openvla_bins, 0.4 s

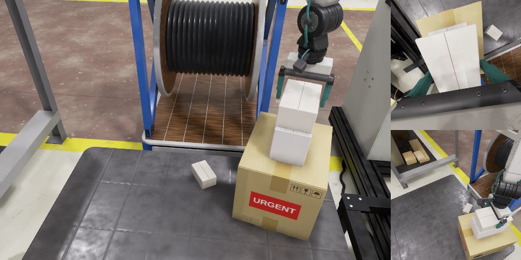R 297 -91 889, 0 79 62, -93 -23 29, 110. Camera 1049, 0 -79 -62

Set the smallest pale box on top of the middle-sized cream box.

101 90 108 128 125 126 255
